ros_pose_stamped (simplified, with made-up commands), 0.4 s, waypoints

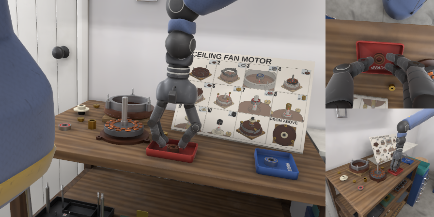R 605 -241 39, 0 0 -100, -5 100 0, 31, tips 0 -28 177, 15 26 178, -15 26 178. Base. Camera -189 -428 350, 93 26 -26, 29 -96 7
pose: {position: {x: 0.6048, y: -0.2414, z: 0.0391}, orientation: {x: -0.023, y: 1.000, z: -0.001, w: 0.002}}
gripper: {position: 0.0315}
thumb: {thumb_x: 0.0000, thumb_y: -0.0278, thumb_z: 0.1766}
index: {index_x: 0.0152, index_y: 0.0261, index_z: 0.1780}
middle: {middle_x: -0.0152, middle_y: 0.0261, middle_z: 0.1782}
base: {forward: 0.0000, left: 0.0000, turn_left: 0.000}

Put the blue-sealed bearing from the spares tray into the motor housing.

pose: {position: {x: 0.6061, y: -0.2537, z: 0.0551}, orientation: {x: 0.036, y: 0.999, z: -0.001, w: 0.001}}
gripper: {position: 0.0326}
thumb: {thumb_x: 0.0000, thumb_y: -0.0283, thumb_z: 0.1767}
index: {index_x: 0.0152, index_y: 0.0267, index_z: 0.1781}
middle: {middle_x: -0.0152, middle_y: 0.0266, middle_z: 0.1785}
